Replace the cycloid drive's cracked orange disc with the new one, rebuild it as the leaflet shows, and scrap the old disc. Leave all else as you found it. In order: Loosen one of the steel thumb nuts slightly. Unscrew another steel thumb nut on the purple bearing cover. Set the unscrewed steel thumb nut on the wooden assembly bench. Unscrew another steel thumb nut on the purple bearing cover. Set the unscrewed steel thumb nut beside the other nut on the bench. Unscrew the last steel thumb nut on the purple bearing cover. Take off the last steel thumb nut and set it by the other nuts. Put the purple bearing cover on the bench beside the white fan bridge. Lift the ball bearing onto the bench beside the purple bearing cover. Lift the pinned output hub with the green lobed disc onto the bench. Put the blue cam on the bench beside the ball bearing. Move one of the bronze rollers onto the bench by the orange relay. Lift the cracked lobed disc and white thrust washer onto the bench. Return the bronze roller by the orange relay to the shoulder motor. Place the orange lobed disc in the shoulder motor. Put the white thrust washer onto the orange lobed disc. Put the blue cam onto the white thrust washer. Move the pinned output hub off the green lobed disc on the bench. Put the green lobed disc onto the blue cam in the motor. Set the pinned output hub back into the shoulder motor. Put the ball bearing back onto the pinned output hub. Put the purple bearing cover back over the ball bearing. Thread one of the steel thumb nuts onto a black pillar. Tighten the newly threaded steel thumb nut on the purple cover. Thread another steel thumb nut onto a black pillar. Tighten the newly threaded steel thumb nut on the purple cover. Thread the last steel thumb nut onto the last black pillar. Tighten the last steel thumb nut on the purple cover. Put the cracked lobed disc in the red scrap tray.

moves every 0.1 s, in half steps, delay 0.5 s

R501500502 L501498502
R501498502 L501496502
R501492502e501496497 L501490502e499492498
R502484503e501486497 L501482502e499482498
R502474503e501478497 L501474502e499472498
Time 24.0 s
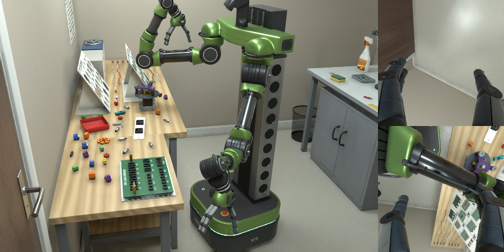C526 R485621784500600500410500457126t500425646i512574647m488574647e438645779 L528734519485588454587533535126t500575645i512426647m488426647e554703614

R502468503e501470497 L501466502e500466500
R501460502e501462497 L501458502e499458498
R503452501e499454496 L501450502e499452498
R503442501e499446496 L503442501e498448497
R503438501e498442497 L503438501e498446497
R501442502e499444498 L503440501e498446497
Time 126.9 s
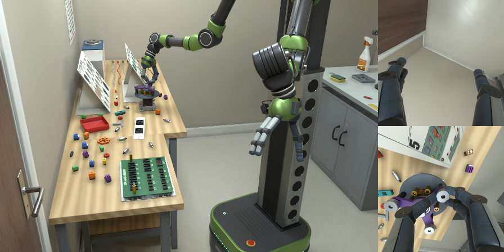C526 R444676770505600505580493560010t500487644i512517647m488511645e528604732 L557618459485588455588533535126t500575645i512426647m488426647e583588554

R501500502499446498500t500506498i500490497m500496499
R501498502499446498500
R502498503500446500500t500506498
R503498501500444500500
R503498501500444500500
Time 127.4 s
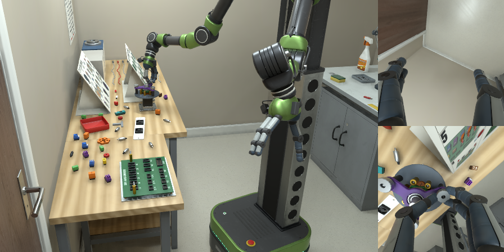C526 R445676770503600507547493588009t500488643i512517647m488511645e523601736 L557618459485588455588533535126t500575645i512426647m488426647e583588554

R503498501500446500500m500495498
R503498501500446500500
R503500501500446500500
R501498502499444498500
R501498502501444497500
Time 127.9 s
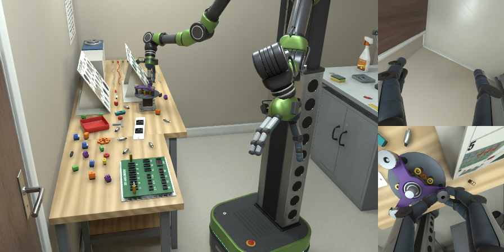C526 R445676770500600507506493600008t500488644i512515647m488511645e517597739 L557618459485588455588533535126t500575645i512426647m488426647e583588554

R501498502502444499500
R501498502502446499500
R501500502500446500500
R501500502500446500500
R501498502500444500500
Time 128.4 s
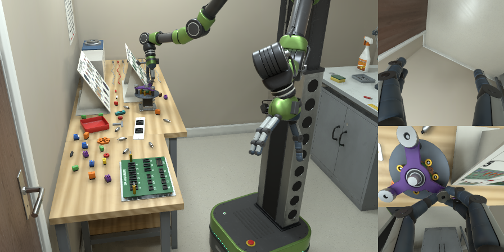C526 R446676770497600506465494593008t500488644i512516647m488511645e512594741 L557618459485588454588533535126t500575645i512426647m488426647e583588554

R500498500503444501500
R500498500503444501500
R500500500500444500500
R500500500500444500500
R500500500500446500500
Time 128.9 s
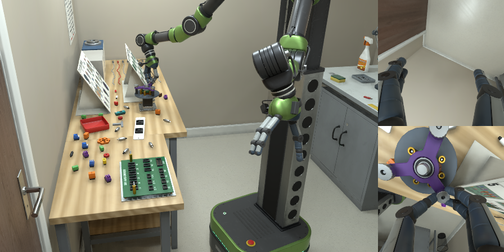C526 R446676771495600504429494570008t500488644i512515647m488511645e507590742 L557618459485588454588533535126t500575645i512426647m488426647e583588554

R499500498503446501500
R499500498503444501500
R499500498501444502500
R499498498500444500500
R499500498500444500500
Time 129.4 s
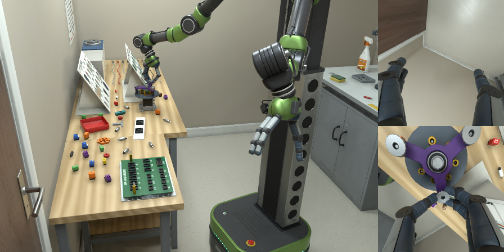C526 R446676771494600502406494534008t500488644i512515647m488511645e505589740 L557618459485588454588533535126t500575645i512426647m488426647e583588554

R501500497503444501500
R502500499501444502500
R502500499501444502500t500509497i500493498m500496499
R502500499501444502500
R501500497501444502500
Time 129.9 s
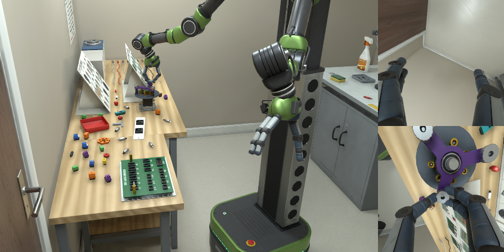C526 R446676771493600499400493493008t500487644i512514647m488511645e506591737 L557618459485588454588533535126t500575645i512426647m488426647e583588554

R501500497501444502500
R499500498500446500500
R499500498501446502500
R499500498501444502500
R501500497501444502500
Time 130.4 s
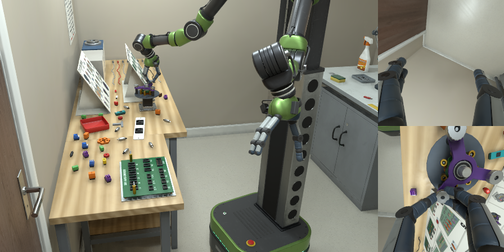C526 R445676772494600496413493452009t500487644i512514647m488511645e509594734 L557618459485588454588533535126t500575645i512426647m488426647e583588554

R501500497501444502500
R501502497501444502500
R501502497501444502500
R501502497501444502500
R501500497501446502500
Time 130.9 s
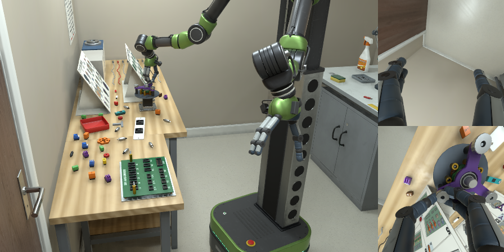C526 R445676772496600494441493420009t500487644i512514647m488511645e514598730 L557618459485588454588533535126t500575645i512426647m488426647e583588554

R501500497501446502500
R501500497501446502500
R501500497498444501500
R501498497498444501500
R501498497499444503500
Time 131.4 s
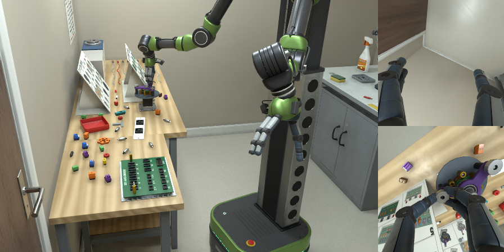C526 R445676772499600493480493402009t500487644i512514647m488511645e520602728 L557618459485588454588533535126t500575645i512426647m488426647e583588554

R501498497501446502500
R501498497501446502500
R501496497499446503500
R501496497499448503500
R502498499499452503500
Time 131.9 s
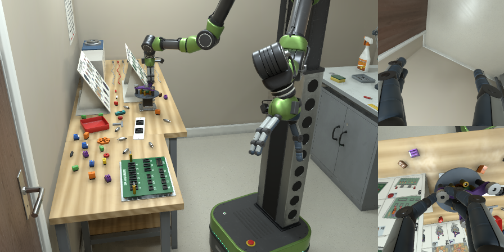C526 R444676772503600493522492403009t500487644i512514647m488510645e525604726 L557618459485588454588533535126t500575645i512426647m488426647e583588554

R502498499499462503500
R502498499498472501500
hold
R502498499500494500500
hold
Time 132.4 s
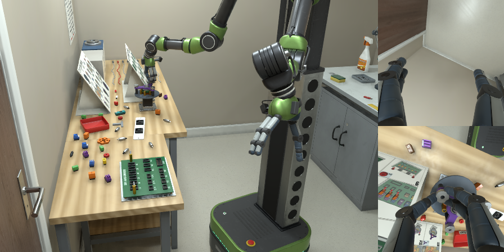C526 R444676771505600495559493420009t500487644i512514647m488510645e530606725 L557618459485588454588533535126t500575645i512426647m488426647e583588554

hold
hold
hold
hold
hold
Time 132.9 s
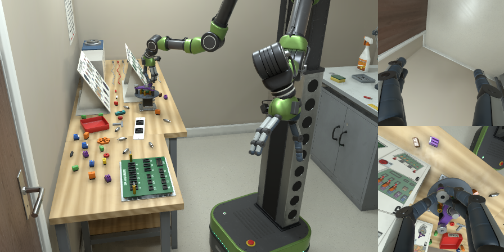C526 R444676771505600495572493430009t500487644i512514647m488511646e531607726 L557618459485588455588533535126t500575645i512426647m488426647e583588554

hold
Rt500508497i500495498m500497499
Rt500503499i500498500m500499500
Rt500499500i500501500m500501500
Rt500498500i500502500m500502500
Rt500497500i500503500m500503500
Rt500496500i500504500m500505500
Rt500489500i500509499m500511500
Rt500491500m500511500
Rm500508501
Rt500498501i500502500
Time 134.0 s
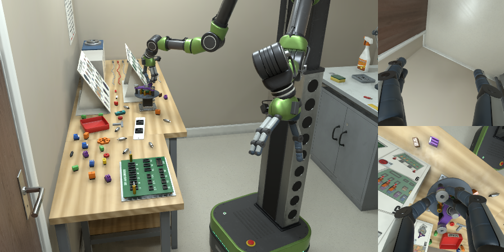C526 R444676771505600495571493430013t500484645i512516647m488512646e531607725 L557618459485588455588533535126t500575645i512426647m488426647e583588554

hold
Rm500501500
hold
hold
R502500503500508500500
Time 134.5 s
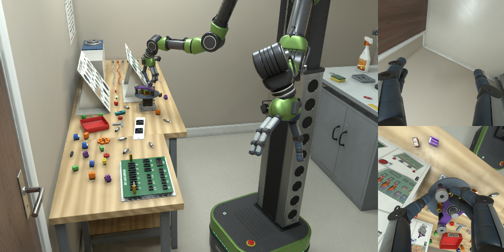C526 R444676771505600495571493430034t500474646i512525647m488524647e531607725 L557618459485588455588533535126t500575645i512426647m488426647e583588554

R502500503500516500500
R504500502500532500500
R503500501500544500500
R503500501500562500500
R502500503500574500500
R502498503500586500500
R502498503500592500500
R504498502500594500500
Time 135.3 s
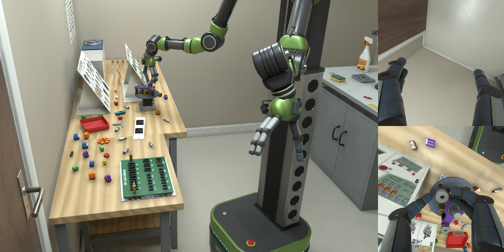C526 R444676771505600495562493422034t500474646i512525647m488525647e531606725 L557618459485588455588533535126t500575645i512426647m488426647e583588554

R504498502500594500500
R506498501500594500500
R506498501502594499500
R506498501501594497500
R503498501499594498500
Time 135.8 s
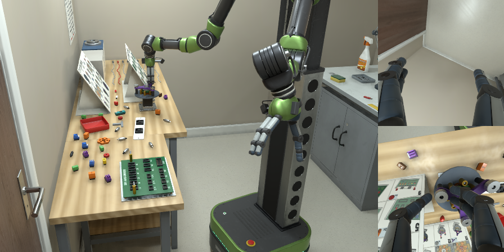C526 R444676771500600493505493400034t500474646i512525647m488525647e525604726 L557618459485588455588533535126t500575645i512426647m488426647e583588554

R503500501500594500500
R503500498500594500500
R504500499500594500500
R504498499499594498500
R503498501499594498500
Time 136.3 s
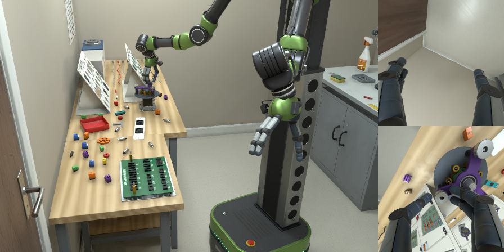C526 R445676771495600495437493422034t500474646i512525647m488525647e516599729 L557618459485588455588533535126t500575645i512426647m488426647e583588554

R502498499498596501500
R503498498498596501500
R503498498498594501500
R503498498499594498500
R502498499500594500500
